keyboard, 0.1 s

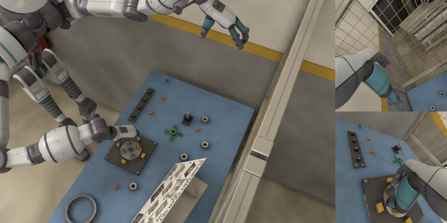R -210 1412 736, 1 100 1, 95 -1 31, 5, tips 24 38 133, 27 71 135, 9 56 79. L 187 789 821, 16 98 10, -90 10 43, 119, tips 21 14 152, 30 -130 154, 6 -130 154. Camera 1458, -1 84 54, 100 1 0

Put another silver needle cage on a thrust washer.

R> f2 x5
